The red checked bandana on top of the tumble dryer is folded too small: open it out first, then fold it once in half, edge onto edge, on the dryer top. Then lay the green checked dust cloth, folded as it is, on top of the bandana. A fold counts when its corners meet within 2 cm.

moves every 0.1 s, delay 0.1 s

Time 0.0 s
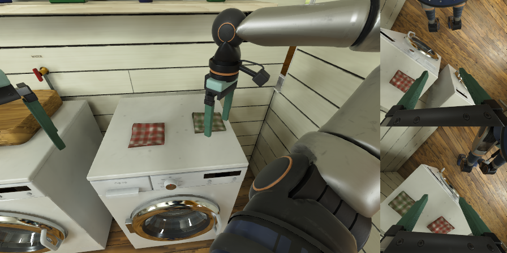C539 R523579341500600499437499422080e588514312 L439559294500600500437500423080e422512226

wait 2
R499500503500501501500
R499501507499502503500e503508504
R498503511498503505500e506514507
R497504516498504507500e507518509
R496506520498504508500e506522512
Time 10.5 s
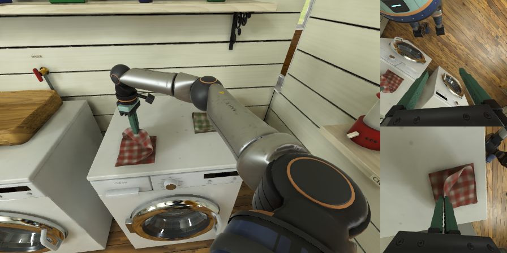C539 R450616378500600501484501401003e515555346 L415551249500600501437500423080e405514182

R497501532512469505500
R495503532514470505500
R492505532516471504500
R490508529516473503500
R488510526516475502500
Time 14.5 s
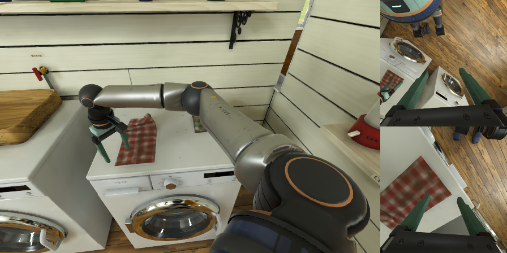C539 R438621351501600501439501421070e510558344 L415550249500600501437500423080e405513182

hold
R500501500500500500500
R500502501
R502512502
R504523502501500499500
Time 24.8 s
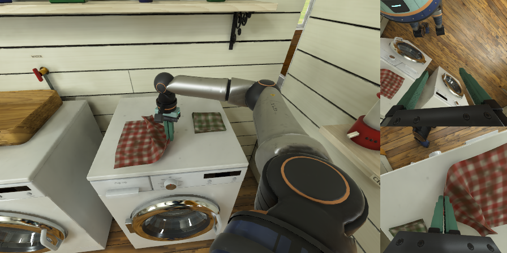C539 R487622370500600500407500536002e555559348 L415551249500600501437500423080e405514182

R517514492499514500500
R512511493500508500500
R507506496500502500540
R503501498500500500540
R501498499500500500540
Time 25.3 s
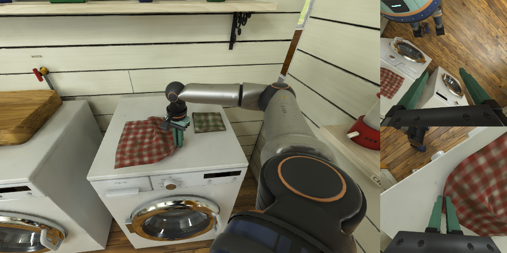C539 R493627367500600500412500548013e561560346 L415551249500600501437500423080e405514182

R501496499500500500540
R501496499500500500540
R501496500500500500535
R502496499
R507495497
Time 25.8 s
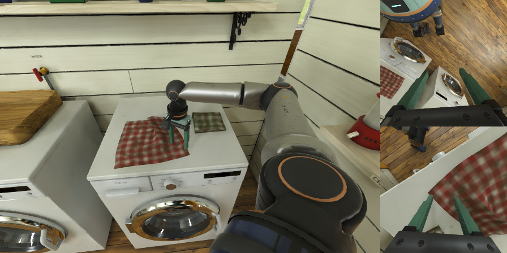C539 R493625367500600500412500548058e561559346 L415551249500600500437500423080e405514182

R512493495
R515493493
R514494494
R509496496
hold
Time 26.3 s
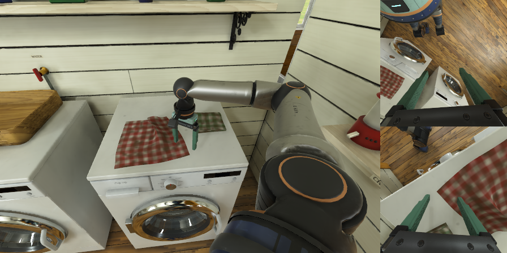C539 R499621364500600500412500548070e568558343 L415551249500600501437500423080e405514182

hold
hold
R493493514502495499460
R487487528504490499460e481495509
R482488536505489499460e475496509
R481493539506489499461e473499509
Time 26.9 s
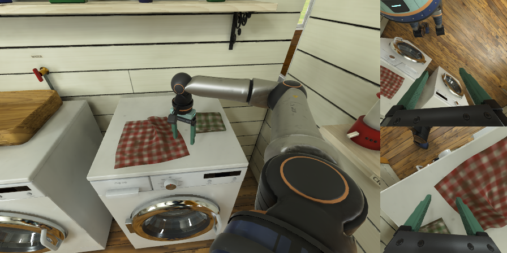C539 R497618370501600502409500541059e564557345 L415551249500600500437500423080e405514182

R480497540506488499500
R480498542506488499500
R480501541506489499500
R480503541506489499500
R481505539506488499500
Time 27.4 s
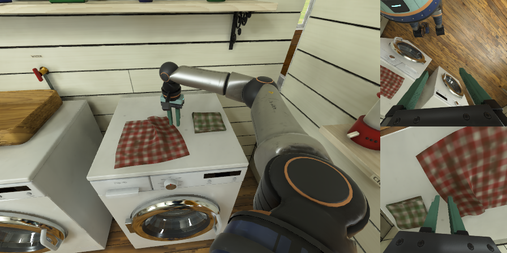C539 R486616391501599512402499521020e548557349 L415551249500600501437500423080e405514182

R483506535506488499500
R484508532506489499500
R486511529506489500500
R490513522506488500500
R493516514506489499500
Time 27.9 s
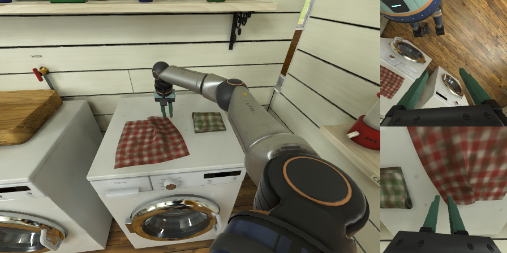C539 R477620410499598521400499499020e531559349 L415551249500600501437500423080e405514182

R496518507504493499500
R499518503502498500500
R500517501
R500514500
R500510499e499501500
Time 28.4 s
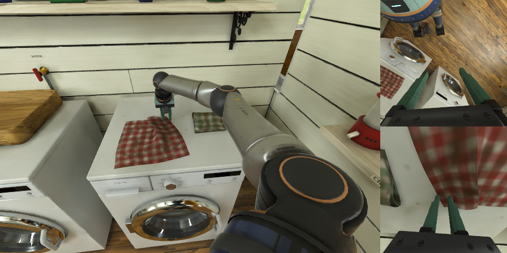C539 R475629414497596527401500489020e528563348 L415551249500600501437500423080e405514182

R500506500
hold
R506502501
R534502506
R561502510
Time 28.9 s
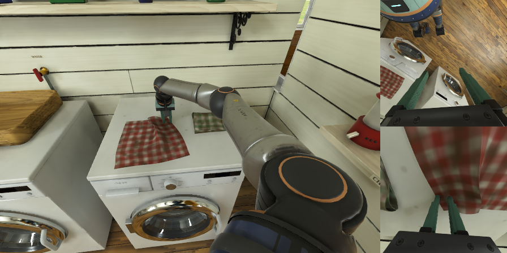C539 R476632414497596527401500489020e529564348 L415551249500600501437500423080e405514182

R549502507
R519502502
hold
R501502500
hold
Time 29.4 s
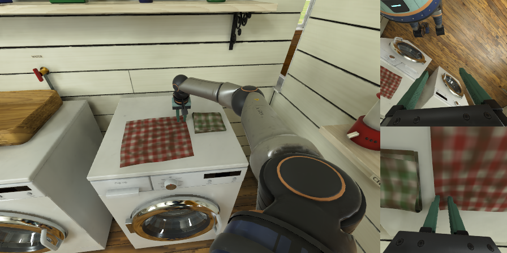C539 R493632417497596527401500489020e544563349 L415552249500600501437500423080e405514182

R502502500
R502501500
R502496500
R499490499500500500540
R485483495502500500540
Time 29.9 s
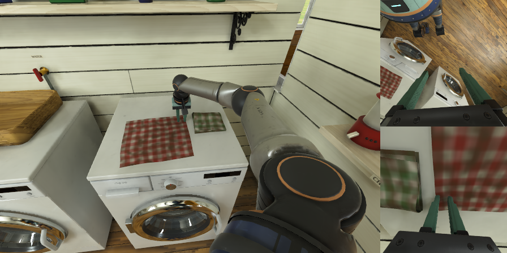C539 R493631416497596527401500489020e544563349 L415551249500600500437500423080e405514182

R471480490503500500540
R461485486503500500540e482492501
R458493484503500500532
R458500483504500500500
R462506484504500500500
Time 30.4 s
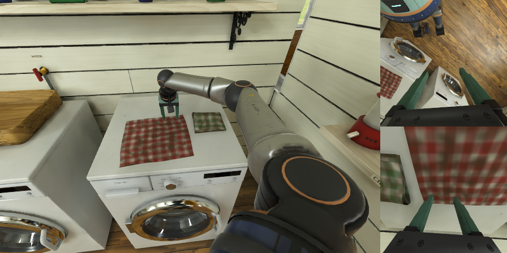C539 R478624411497595531401500489056e537560349 L415551249500600500437500423080e405514182

R470512487504500501500
R480516491503500501500
R489516495
R496512499
R500507500
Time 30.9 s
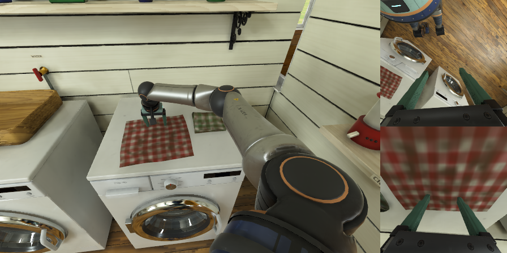C539 R464630405496593537401501489070e528563348 L415551249500600500437500423080e405514182

R500504501
R501502507
R501502513
R501502517
R501502516
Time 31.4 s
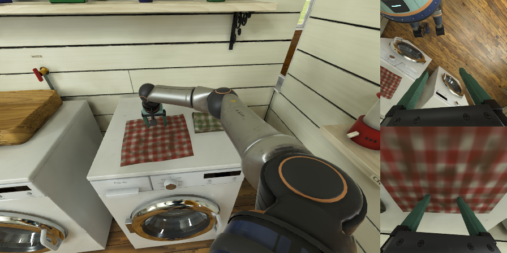C539 R464632408496593537401500489070e526564348 L415551249500600501437500423080e405514182

R501502514
R501502512
hold
hold
R500502501
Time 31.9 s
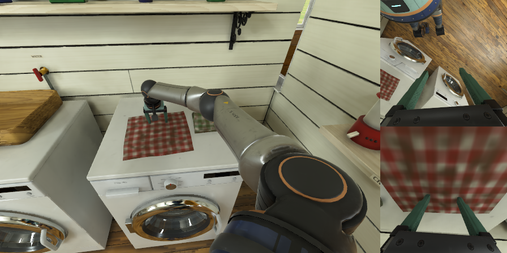C539 R464632414496593537401500489070e521565347 L415551249500600501437500423080e405514182

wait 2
R507488493499502500500
R515475484498504501500
R522473475496509502500e537485507
R527481469493513502500e537487504
R530487465491515502500e536492502
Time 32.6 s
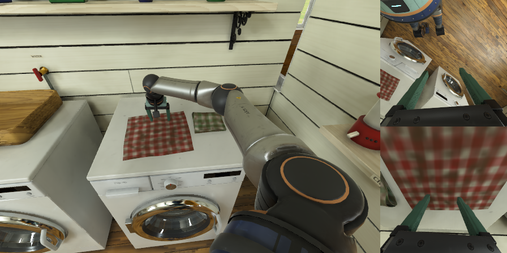C539 R469624408498594534400499496070e531561349 L415551249500600501437500423080e404514182

R532491464491515502500e536495500
R532494464491515502500e535494498
R532496464491515502500
R529498466491515502500
R528501467491515502500
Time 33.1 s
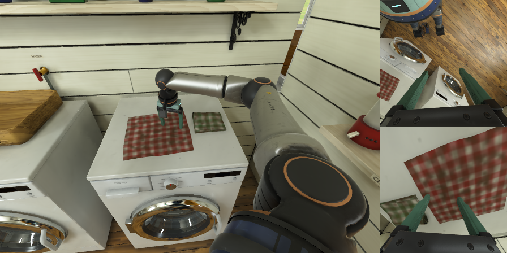C539 R486619389501598520403496524070e551557348 L415551249500600500437500423080e405514182

R526502470491515502500
R524504473491515502500
R520507477491515502500
R515509482491514501500
R509506490494508501500
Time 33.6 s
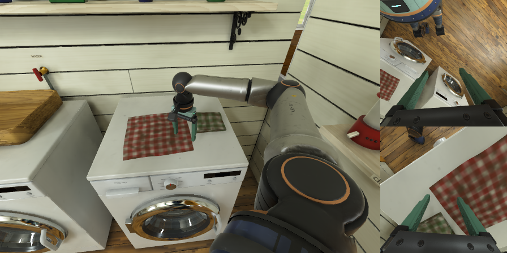C539 R500621372500600503415499553070e567558344 L415551249500600501437500423080e405514182

R503502497
hold
hold
R497513502
R494525504501500501500
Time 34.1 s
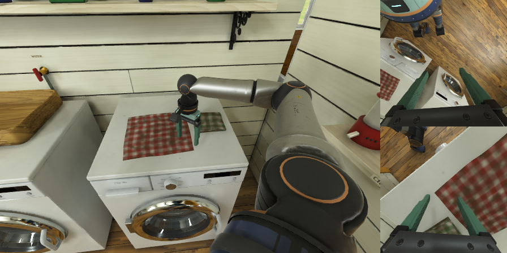C539 R502622371500600500417500556070e568558343 L415551249500600501437500423080e405514182

R496525503
R498516502
R499509500
R500506500
hold
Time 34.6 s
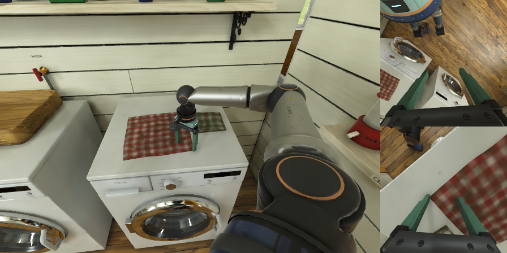C539 R500632372499600500418499557070e566560344 L415551249500600501437500423080e405514182

R500503500
hold
hold
R498503502500500500489
R496503503500500500477
R495502504
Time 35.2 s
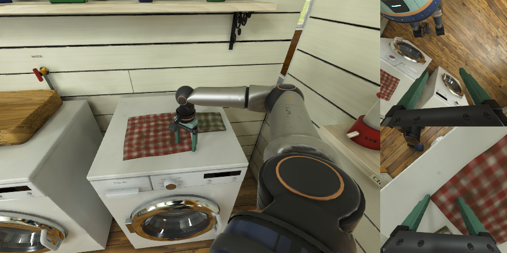C539 R499632373500600500418500557065e565560345 L415551249500600501437500423080e405514182

R495502504500500501490
R494502504500500501490
R494502504500500500490
R494502504501500500490
R495502504501500501490
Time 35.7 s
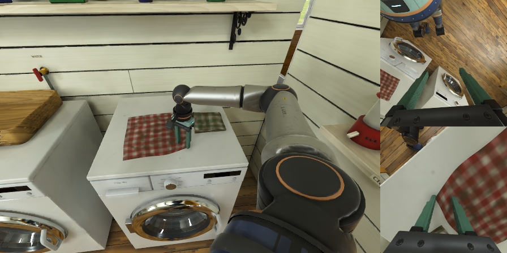C539 R496632374500600500418500557037e562561346 L415551249500600501437500423080e405514182

R495502504500500501490
R495502504500500500490
R494502504500500500490
R494502504500500500490
R497501503500500500491
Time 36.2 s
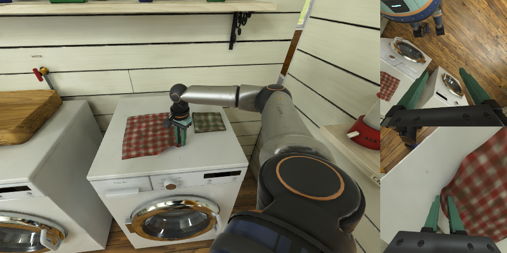C539 R494632376499600500418499557013e559561346 L415551249500600501437500423080e405514182

R499498501500500500495
R500491500
R500483500
R500478500
R500480500e502491500
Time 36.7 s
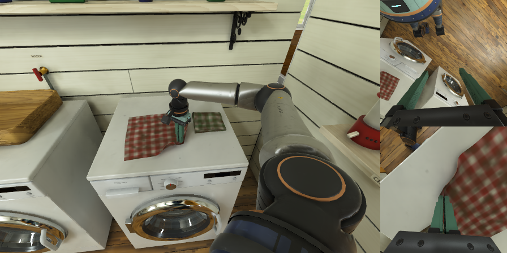C539 R493627377499600500418499557002e559560346 L415551249500600500437500423080e405514182

R500488500
R500496500
hold
R500500500
hold
R497495498508497494500
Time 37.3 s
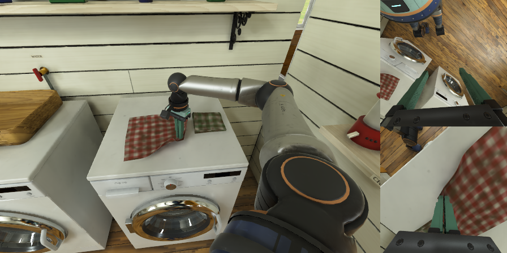C539 R493623377499600500418499557002e559558347 L415551249500600500437500423080e405514182

R489485496525493482500
R480476495536488477500
R473473494534483482500
R469477493527478489500 L500500500
R467483492521472494500e480493502
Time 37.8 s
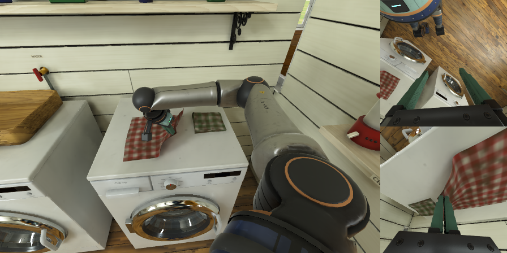C539 R484613374520585549407500537002e545557349 L415551249500600500437500423080e405514182

R464488491516466496500
R462492491511461499500
R461498491504459500500
R462503490497459499500
R462508490491461496500e512496499 Le500500499
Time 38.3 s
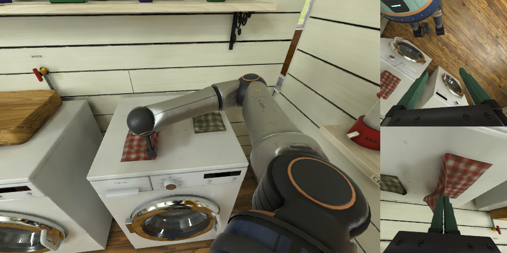C539 R463609369480572566404501471002e543555349 L415551249500600500437500423080e404514182

R464513491487465492500e498494499
R467517493484472488500
R470522493481477484500
R475522494481483482500
R484520496483489482500
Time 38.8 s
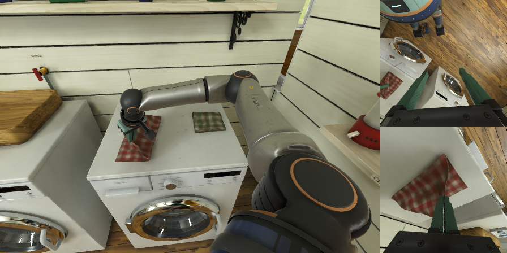C539 R446617365472592527434502425002e537553349 L415551249500600501437500423080e405514182

R490516498485493482500
R492515498486495482500
R494512498489496485500
R497506499494498492500
hold
